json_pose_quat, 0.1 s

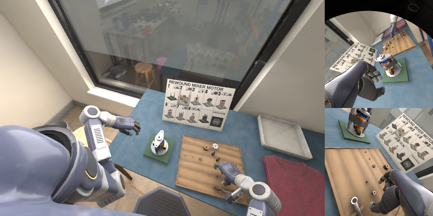R 334 -208 45, 0 0 -100, 80 60 0, 38, tips 15 10 125, 15 83 125, 7 43 74, -10 40 66, -21 39 59. L 350 286 154, 10 -18 -98, -46 87 -21, 19, tips 15 -30 125, 21 -64 125, 4 -65 126, -12 -65 122, -28 -67 109. Base. Camera 104 27 764, 60 22 -77, 34 -94 0
{"right": {"position": [0.334, -0.208, 0.045], "rotation": [0.002, 0.447, 0.894, 0.000], "gripper": 0.038, "thumb": [0.015, 0.010, 0.125], "index": [0.015, 0.083, 0.125], "middle": [0.007, 0.043, 0.074], "ring": [-0.010, 0.040, 0.066], "little": [-0.021, 0.039, 0.059]}, "left": {"position": [0.350, 0.286, 0.154], "rotation": [0.027, -0.239, 0.965, -0.100], "gripper": 0.019, "thumb": [0.015, -0.030, 0.125], "index": [0.021, -0.064, 0.125], "middle": [0.004, -0.065, 0.126], "ring": [-0.012, -0.065, 0.122], "little": [-0.028, -0.067, 0.109]}, "base": [0.000, 0.000, 0.000]}

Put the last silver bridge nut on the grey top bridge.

{"right": {"position": [0.334, -0.208, 0.034], "rotation": [0.002, 0.448, 0.894, 0.000], "gripper": 0.024, "thumb": [0.015, 0.020, 0.125], "index": [0.015, 0.072, 0.125], "middle": [0.007, 0.043, 0.073]}, "left": {"middle": [0.004, -0.064, 0.126], "ring": [-0.012, -0.066, 0.122], "little": [-0.027, -0.067, 0.109]}}
